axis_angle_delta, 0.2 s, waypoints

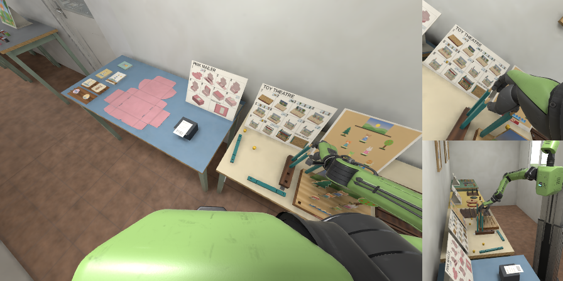R 402 -451 1037, 19 -10 -98, 87 -45 22, 38, tips 16 43 123, 21 94 125, 4 98 125, -9 33 67. Base. Camera 118 2 1626, 51 2 -86, 3 -100 0

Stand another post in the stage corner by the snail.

position: 0.0 0.0 -2.2; rotation: 0.91 -0.17 -0.39 0.1; gripper: 3.8; thumb: 0.0 0.0 0.0; index: 0.0 0.1 0.0; middle: 0.0 0.1 0.0; ring: 0.0 0.0 0.0
base: 0.0 0.0 0.0
